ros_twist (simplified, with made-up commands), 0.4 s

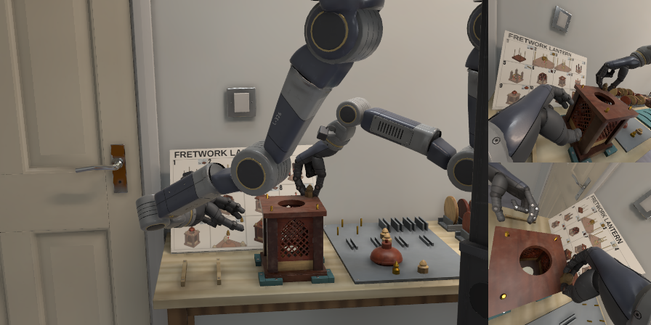R 486 -44 185, 0 0 -100, 94 34 0, 18, tips 15 30 124, 24 62 125, 6 63 126, -10 41 57, -22 41 52. L 502 165 144, -35 -80 -49, -84 51 -22, 51, tips 15 -14 125, 24 -80 126, 6 -80 126, -10 -40 66, -21 -39 59. Base. Camera -661 887 581, 82 -53 -21, -54 -84 -3

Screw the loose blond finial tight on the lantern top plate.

right_twist: {linear: {x: 0.002, y: 0.001, z: 0.000}, angular: {x: 0.00, y: -0.01, z: -1.55}}
right_gripper: {position: 0.003}
right_thumb: {thumb_x: 0.000, thumb_y: 0.000, thumb_z: 0.000}
right_index: {index_x: 0.000, index_y: 0.000, index_z: 0.000}
right_middle: {middle_x: 0.000, middle_y: 0.000, middle_z: 0.000}
right_ring: {ring_x: 0.001, ring_y: 0.004, ring_z: -0.002}
right_little: {little_x: -0.001, little_y: 0.002, little_z: -0.002}
left_twist: {linear: {x: 0.000, y: 0.001, z: 0.000}, angular: {x: 0.00, y: 0.00, z: 0.00}}
left_gripper: {position: 0.051}
left_thumb: {thumb_x: 0.000, thumb_y: 0.000, thumb_z: 0.000}
left_index: {index_x: 0.000, index_y: 0.000, index_z: 0.000}
left_middle: {middle_x: 0.000, middle_y: 0.000, middle_z: 0.000}
left_ring: {ring_x: 0.000, ring_y: 0.000, ring_z: 0.000}
left_little: {little_x: 0.000, little_y: 0.000, little_z: 0.000}
cmd_vel: {linear: {x: 0.000, y: 0.000}, angular: {z: 0.000}}
